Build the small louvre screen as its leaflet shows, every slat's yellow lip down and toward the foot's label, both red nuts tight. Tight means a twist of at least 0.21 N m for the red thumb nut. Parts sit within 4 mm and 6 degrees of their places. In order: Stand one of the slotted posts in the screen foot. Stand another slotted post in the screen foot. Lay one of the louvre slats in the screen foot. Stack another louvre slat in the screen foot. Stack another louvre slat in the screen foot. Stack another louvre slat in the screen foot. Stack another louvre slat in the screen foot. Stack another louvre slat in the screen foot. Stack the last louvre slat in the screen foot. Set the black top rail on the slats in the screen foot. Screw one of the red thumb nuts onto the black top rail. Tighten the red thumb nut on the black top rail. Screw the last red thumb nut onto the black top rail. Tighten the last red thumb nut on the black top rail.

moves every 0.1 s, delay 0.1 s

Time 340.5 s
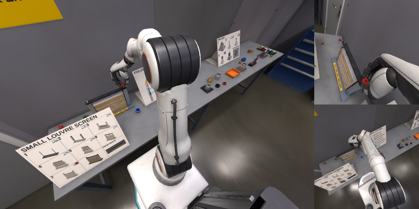C552 R438635401500600500407500537018t521547676i534585677m508588678r486562579l469560572e506535303 E466552

R501498498501519499500
R500498498501518499500t502515496i498493498m500489496
R500498499501518500500
R501499499501518500500
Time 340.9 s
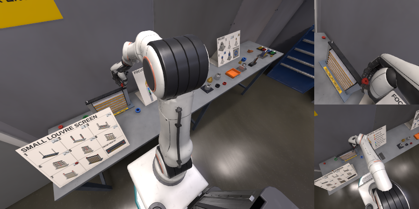C552 R438635401500600500421500562018t521547676i534585677m509588678r486562579l469560572e507534296 E466552

R501499498500516500500
R500499498500514499500
R500499498501510499500
R500498498501506500500
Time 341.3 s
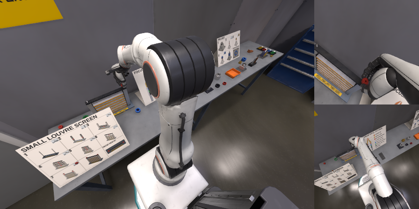C552 R438635401500600500439500579018t522547676i534585678m509588678r486562579l469560572e507533292 E466552

hold
hold
hold
R501499499
R502500499
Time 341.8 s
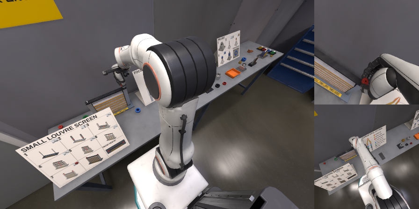C552 R438635401500600501443499582018t522547676i534585678m509588678r486562579l469560572e507533292 E466552

R502501499
hold
hold
hold
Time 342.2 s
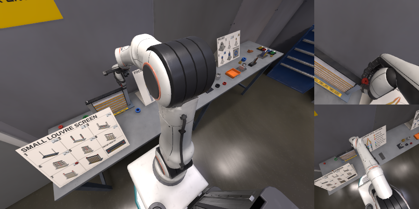C552 R439635401500600501443499582018t522547676i534585678m509587678r486562579l469560572e507533292 E466552

hold
R501499499500502500500
R501499499500504500500
R501500498500508499500
R501500498500512499500
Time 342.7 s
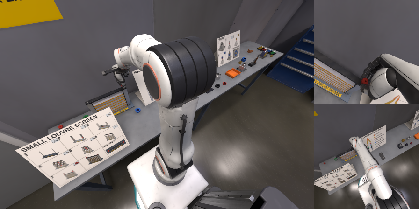C552 R439635401500600501449499586018t522547676i534585678m509587678r486562579l469560572e507533291 E466552

R501500498500514500500
R500500498500516500500
R500500499500517499500
R500500499500518499500
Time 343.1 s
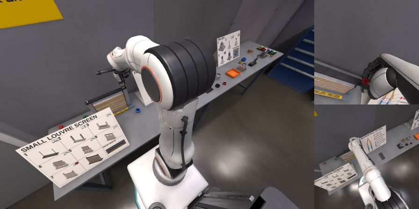C552 R439635401500600501471499596018t522547676i534585678m509587678r486562579l469560572e506533291 E466552

R501500499500518500500
R501499499500518500500
R500499499500518499500
R500499499500518499500
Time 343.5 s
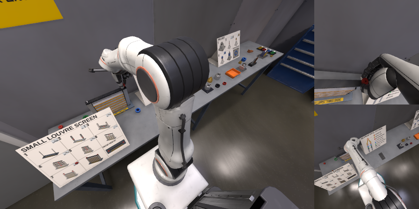C552 R439635401500600501495499600018t522547676i534585678m509587678r486562579l469560572e505533291 E466552

R500499500500517499500
R500499500500517499500
R500500500500518499500
R500500499500517499500
